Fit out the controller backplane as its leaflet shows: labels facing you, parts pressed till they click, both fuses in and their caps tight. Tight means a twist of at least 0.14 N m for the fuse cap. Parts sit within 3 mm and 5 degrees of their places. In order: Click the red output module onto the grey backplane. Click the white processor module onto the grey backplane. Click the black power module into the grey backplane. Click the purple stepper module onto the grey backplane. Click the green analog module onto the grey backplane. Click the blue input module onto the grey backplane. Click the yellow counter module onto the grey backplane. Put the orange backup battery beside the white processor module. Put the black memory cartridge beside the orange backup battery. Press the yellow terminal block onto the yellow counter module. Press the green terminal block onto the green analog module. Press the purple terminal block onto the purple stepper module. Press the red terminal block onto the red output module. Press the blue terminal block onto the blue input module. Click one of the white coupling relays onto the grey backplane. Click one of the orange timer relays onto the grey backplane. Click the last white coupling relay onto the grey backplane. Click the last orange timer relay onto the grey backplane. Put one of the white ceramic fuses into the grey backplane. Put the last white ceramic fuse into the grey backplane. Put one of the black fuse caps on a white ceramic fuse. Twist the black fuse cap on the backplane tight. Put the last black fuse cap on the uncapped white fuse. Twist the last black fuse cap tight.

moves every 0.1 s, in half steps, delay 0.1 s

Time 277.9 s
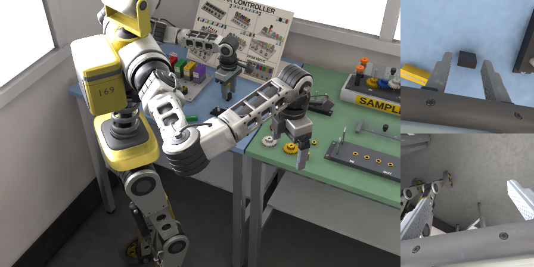C542 R545722476500600500537500407110e484684441 L516802640500600500437500422043e450745667

L500504500500500500460
L500500500500500500460
L501500499501500499460
hold
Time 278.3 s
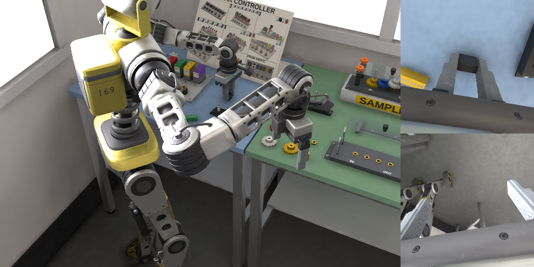C542 R545722476500600500537500407110e484684441 L516804640500600500437500422025e449745667

L500496500
L496478504500502500500
L489456511500506500500
L470444527499516501500
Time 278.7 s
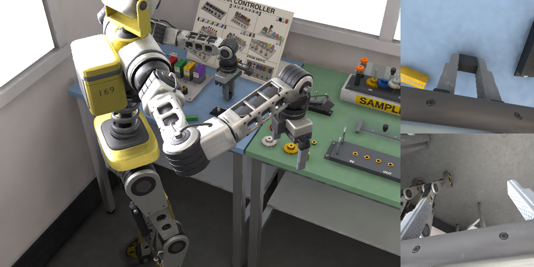C542 R545722476500600500537500407110e484684441 L516802640500600501437501422025e449745668

L447444544499528501500
L429442559500536500500
L419442566500542500500
L416442572499546501500
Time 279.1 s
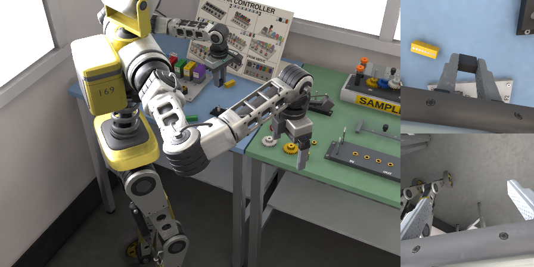C542 R545722476500600500537500407110e484684441 L506790649501600500424501435025e439737677

L415444573499546501500
L412456576500548503500
L408472577501550501500
L406488579500550500500
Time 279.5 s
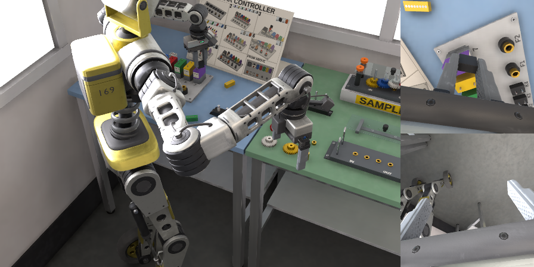C542 R545722476500600500537500407110e484684441 L488779664500600500407500464025e419721686

L405496580500550500500
L406498581500552500500
L406500581500552500500
L405500583500552500500e453408473
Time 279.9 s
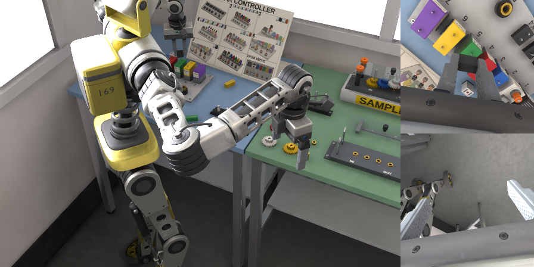C542 R544722476500600500537500407110e484684441 L468777681500600500400500501025e400697686

L405500580501550501500
L415504573500546500500
L425510563500542500500
L447518544501530501500
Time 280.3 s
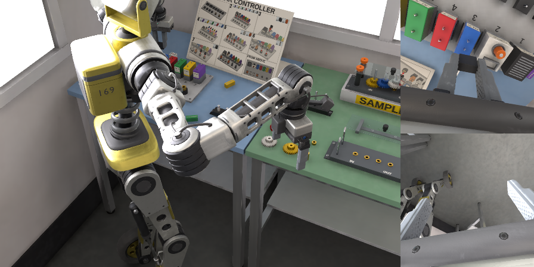C542 R544722476500600500537500407110e484684441 L448778697500600500407500536025e392680680

L470524524501518501500
L487518510
hold
hold
